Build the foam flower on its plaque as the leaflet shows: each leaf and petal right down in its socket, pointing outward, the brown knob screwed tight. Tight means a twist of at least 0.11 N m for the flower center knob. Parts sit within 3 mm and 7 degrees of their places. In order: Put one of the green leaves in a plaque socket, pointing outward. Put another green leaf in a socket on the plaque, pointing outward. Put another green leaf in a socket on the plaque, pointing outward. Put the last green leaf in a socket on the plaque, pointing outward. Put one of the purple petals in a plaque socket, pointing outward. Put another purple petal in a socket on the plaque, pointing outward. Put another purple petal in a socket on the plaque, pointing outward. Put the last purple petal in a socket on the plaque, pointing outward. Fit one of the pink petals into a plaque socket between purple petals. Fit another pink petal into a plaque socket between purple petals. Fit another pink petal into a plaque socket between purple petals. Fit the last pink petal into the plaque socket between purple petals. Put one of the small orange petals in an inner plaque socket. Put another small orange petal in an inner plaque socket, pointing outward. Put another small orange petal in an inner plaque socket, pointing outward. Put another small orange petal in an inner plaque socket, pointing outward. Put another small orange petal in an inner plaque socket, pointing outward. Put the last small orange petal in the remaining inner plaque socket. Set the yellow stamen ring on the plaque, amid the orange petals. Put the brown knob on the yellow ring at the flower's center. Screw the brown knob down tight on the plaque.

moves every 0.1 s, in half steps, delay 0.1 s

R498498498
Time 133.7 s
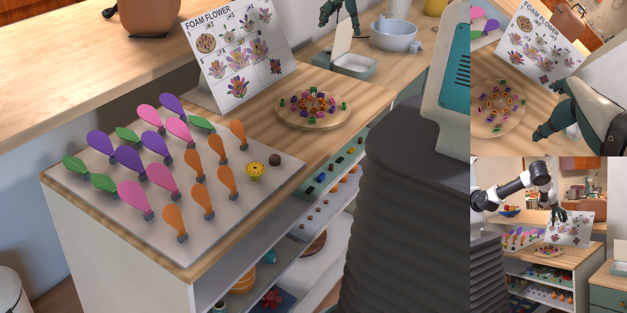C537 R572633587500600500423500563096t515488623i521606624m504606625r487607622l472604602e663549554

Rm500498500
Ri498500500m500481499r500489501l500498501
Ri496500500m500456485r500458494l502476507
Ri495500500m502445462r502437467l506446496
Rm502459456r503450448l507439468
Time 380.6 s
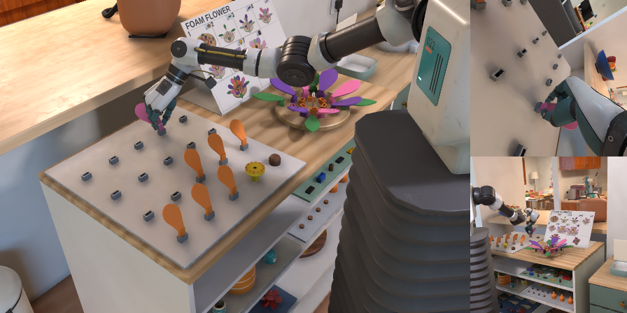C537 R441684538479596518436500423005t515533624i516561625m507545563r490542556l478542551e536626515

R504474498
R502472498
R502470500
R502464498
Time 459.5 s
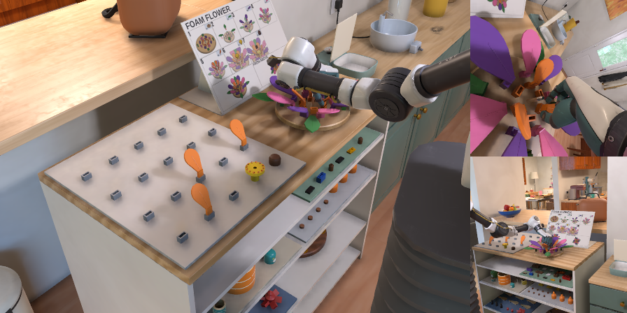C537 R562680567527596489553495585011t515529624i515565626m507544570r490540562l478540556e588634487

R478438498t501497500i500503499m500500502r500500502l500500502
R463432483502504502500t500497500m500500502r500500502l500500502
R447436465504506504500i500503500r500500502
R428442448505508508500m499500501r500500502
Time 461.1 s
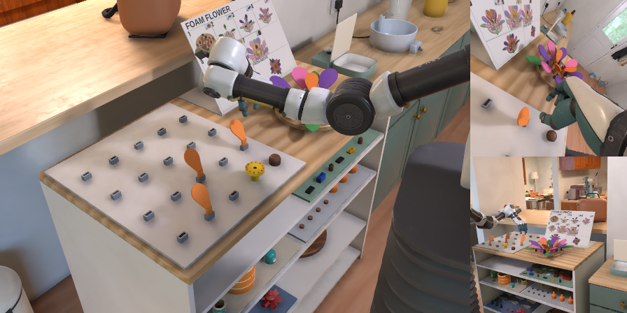C537 R505665523499600502564499577016t515525624i515568626m507544574r490540566l479539560e557625460

R484552479
R495544492502500502500
R500532496
R502516498
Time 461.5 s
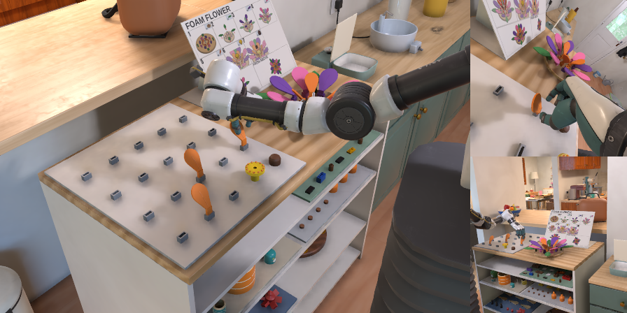C537 R501675519497600503564500577016t515525624i515568626m507544574r490540566l479539560e556626457

hold
R500496498
hold
hold
R504504498
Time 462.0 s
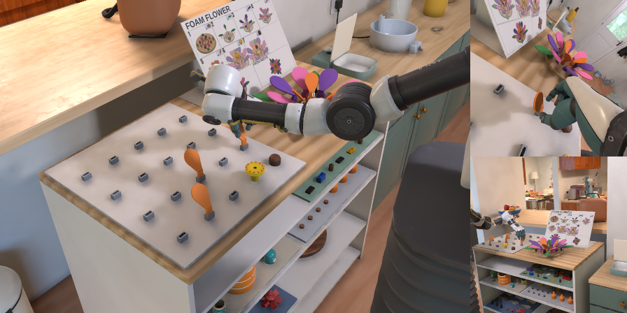C537 R501677519496600504563500577016t515525624i515568626m507544574r490540566l479539560e557626457

R504510498498502502500
R504520498
R502524500500500500500
R500524498
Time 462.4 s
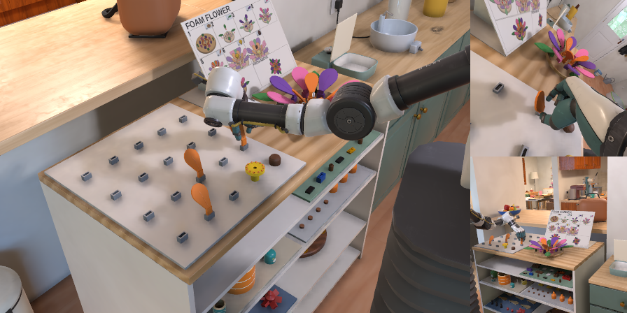C537 R502680519496600503564501577016t515525624i515568626m507544574r490540566l479539560e557626457

R500516498
R500508496
R502504496
hold
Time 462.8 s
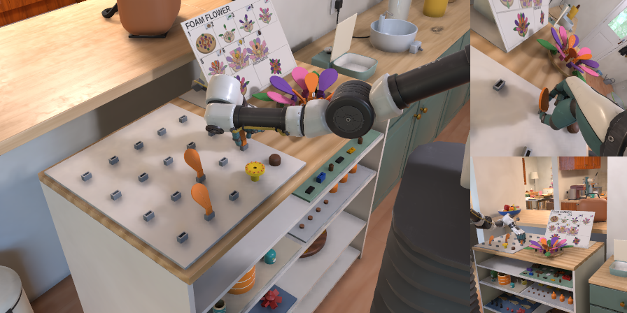C537 R502684519496600503564500577016t515525624i515568626m507544574r490540566l479539560e556625457

hold
Rt500504500i500495500
hold
Rt500504500i500494500
Rt500504500i500494500
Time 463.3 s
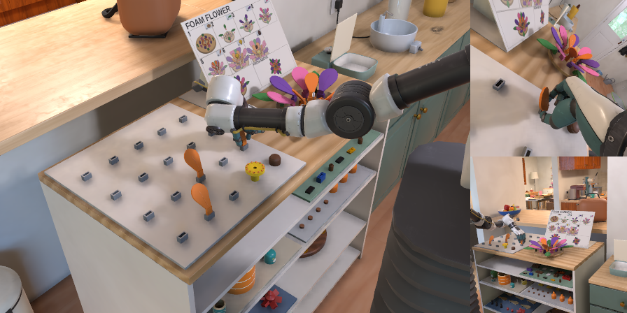C537 R502684519496600503564500577013t515527624i515566626m507544574r490540566l479539560e556626457

Ri500494500
Rt500504500i501494500
Rt500501500i500498499
Rt501507498i502492497m500500499r500500499l500500499
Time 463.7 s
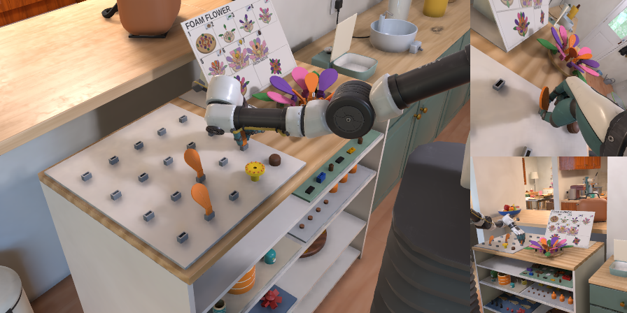C537 R502684519496600503564500577006t515531624i515560626m507544574r490540566l479539560e556626457

Rt501514495i502486494m500500497r500500497l501500497
Rt502519493i503482493
Rm500500497r500500497
Rm500500497r500500497l501500497
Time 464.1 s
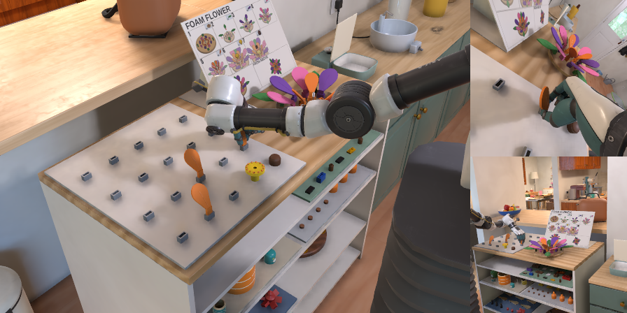C537 R502684519496600503564500577004t515532624i516558625m507544573r490540564l479539558e556626457

Rm500500497
Ri503482493m500500497r500500497
Rm500500497r500500497l500500498
hold
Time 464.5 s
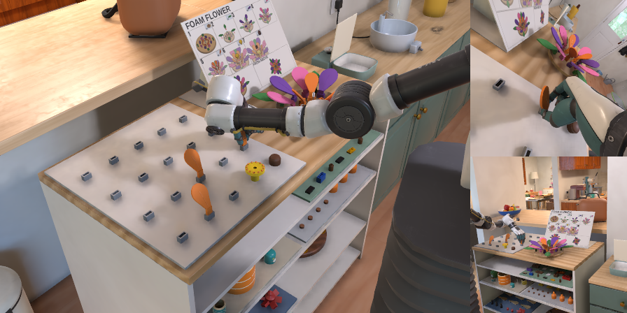C537 R502684519496600503564500577003t515533624i516558625m507544569r490540561l479539555e556626457

Rm500500497r500501498l500500498
hold
R502496498m500500497r499501499l500501499
hold
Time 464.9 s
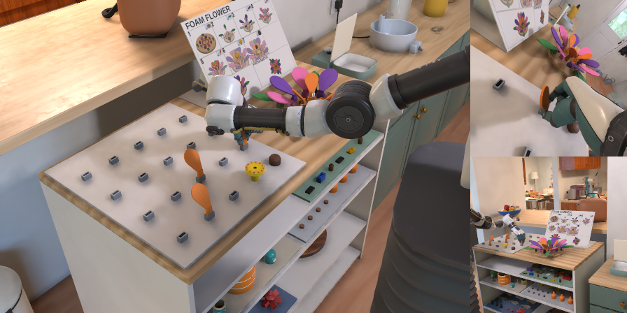C537 R502684519496600503564500577003t515533624i516558625m507544565r490541557l479540552e556626457

Rm500501498r500501499l500501499
R502496498
hold
Rr499501499l500501499
R502494498
R502492498
R502488498
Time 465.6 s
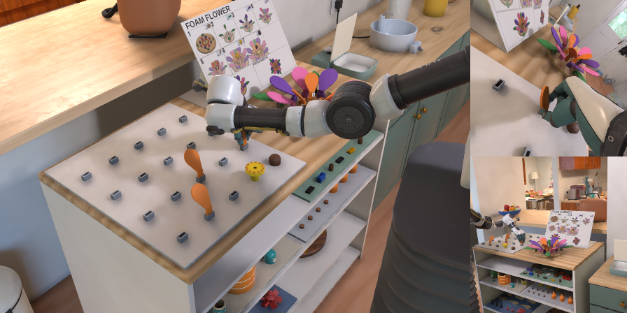C537 R502684520496600503564500577004t515533624i516558625m507545563r490542556l478542551e556626457

R502484498
R502478496
R502476496
R502472496
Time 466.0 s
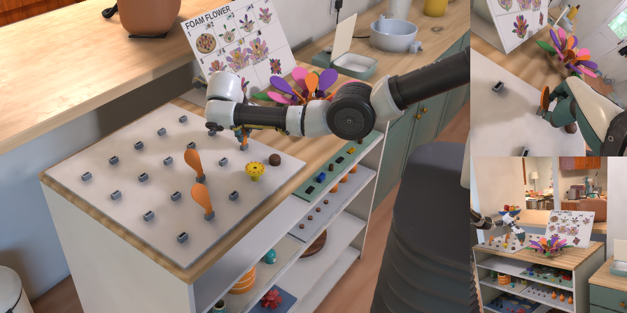C537 R502681520496600503564500577004t515533624i516558625m507545563r490542556l478542551e557626457

R502472496
R500476496
hold
hold
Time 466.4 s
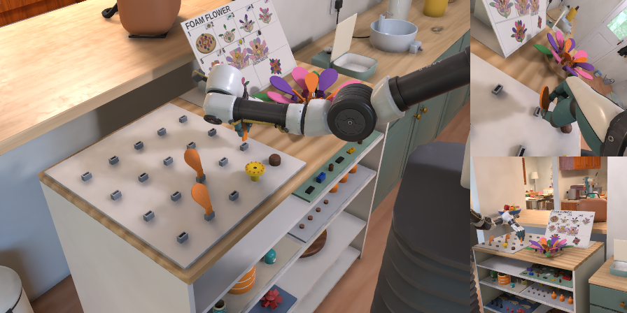C537 R502677519496600503564500577004t515533624i516558625m507545563r490542556l478542551e557627457

hold
R506478502496498502500
R509462509490496501500
R515458517484492503500
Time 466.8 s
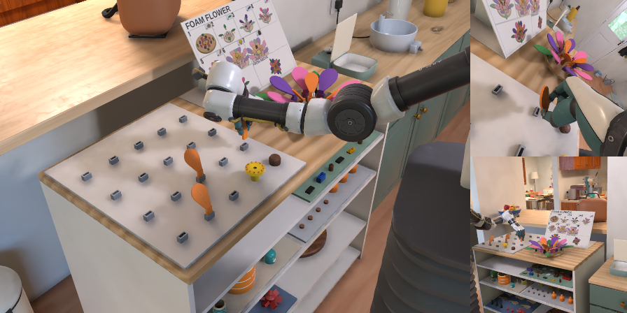C537 R502675520495600501563502578004t515533624i516558625m507545563r490542556l478542551e557627457

R520468522478486504500
R528474528475480506500
R530476531473476508500
R532478531475472510500
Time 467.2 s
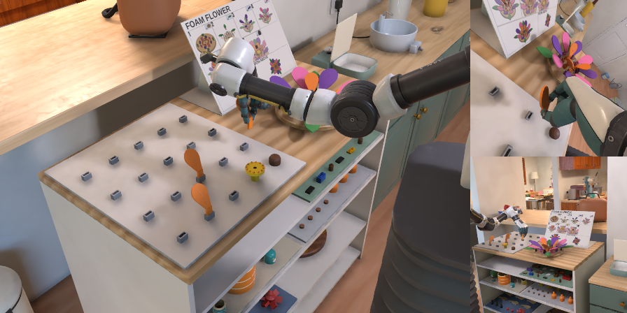C537 R506669524493599485554516582004t515533624i516558625m507545563r490542556l478542551e560628462

R532482529477468510500
R530484529481466510500
R528484528483466511500
R528486526485464511500
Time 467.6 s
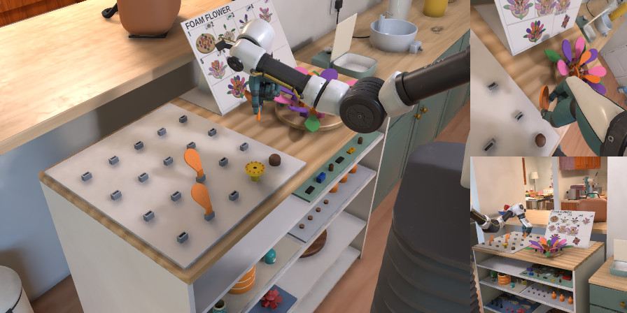C537 R512666530492595469534532588004t515533624i516558625m507545563r490542556l478542551e567631471

R528486524489464511500
R526486522491462511500
R526490522493462511500
R526490522495462512500
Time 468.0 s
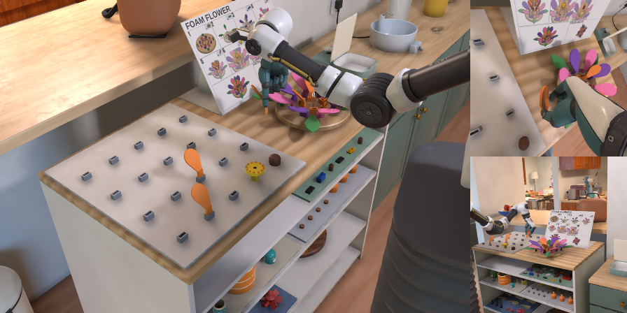C537 R517664535494591459508541591004t515533624i516558625m507545563r490542556l478542551e575633478

R528488522497464510500
R528488520499462510500
R529486518501462512500
R527488516503462512500
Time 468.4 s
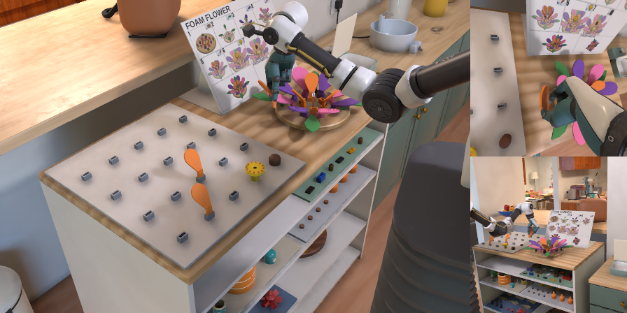C537 R523663540499590457481542589004t515533624i516558625m507545563r490542556l478542551e583634485

R527488516505462510500
R527490516505462510500
R529490516507464511500
R527490516507464511500
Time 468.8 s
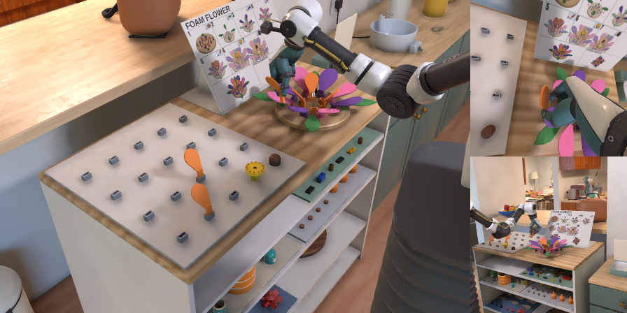C537 R528661544503592460455537581004t515533624i516558625m507545563r490542556l478542551e593634490

R529490516509462509500
R529490516511462509500
R529490514511464509500
R529490512511464509500
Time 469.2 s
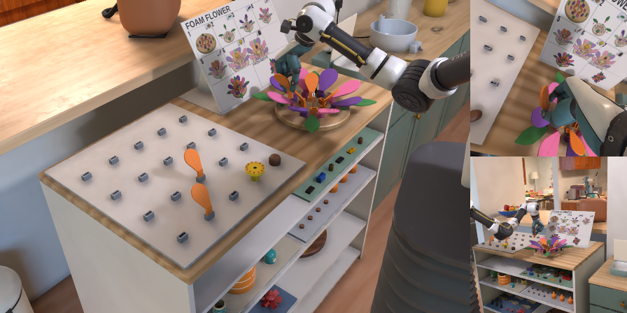C537 R534660548507594468433528569004t515533624i516558625m507545563r490542556l478542551e603633495

R531492513513464507500
R531494513513464507500
R531492515513464507500
R531492515515464507500
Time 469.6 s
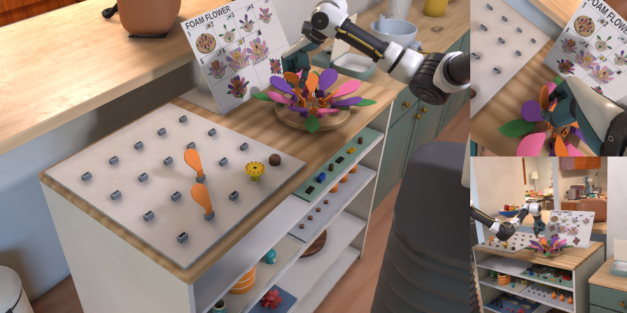C537 R540660551509597478417519552004t515533624i516558625m507545563r490542556l478542551e613631499

R531496513516464505500
R533498511516464505500
R535500513518464505500
R535504513518466503500
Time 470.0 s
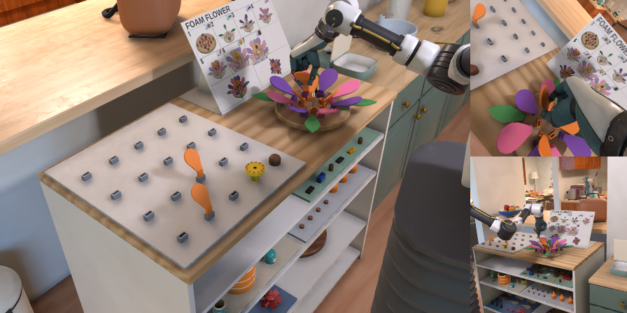C537 R546660555509599492405511530004t515533624i516558625m507545563r490542556l478542551e624627503

R535512513518466503500
R533528513516468503500
R529542512514472503500
R517552507508482501500
